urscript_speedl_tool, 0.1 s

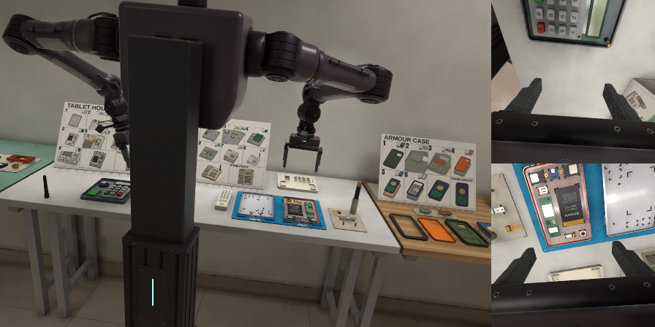R 254 448 1243, 0 100 0, -98 0 18, 110. L -377 478 1235, 31 95 -2, 7 0 100, 88. Base. Camera 1400, 3 34 94, 100 -9 0

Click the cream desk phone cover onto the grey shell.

speedl(in_tool([0.004, -0.007, 0.001, 0.00, 0.00, 0.00]), a=5) # right
rq_move(0) # right
speedl(in_tool([-0.007, -0.004, -0.001, 0.00, 0.00, 0.00]), a=5) # left
rq_move(50) # left
set_base([0.206, -0.088, 0.01])
